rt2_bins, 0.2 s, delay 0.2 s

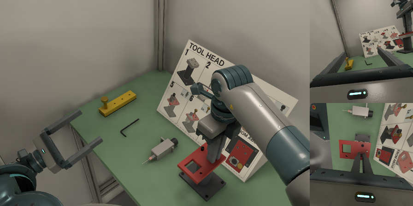R 527 -312 150, 0 0 -100, 97 -26 0, 9. L 422 86 99, 93 -28 23, -27 -96 -10, 128. Base. Camera 58 -461 788, 58 44 -69, 60 -80 0

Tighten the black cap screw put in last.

0 128 129 128 127 128 213 207 128 128 128 128 128 128 0 128 128 128
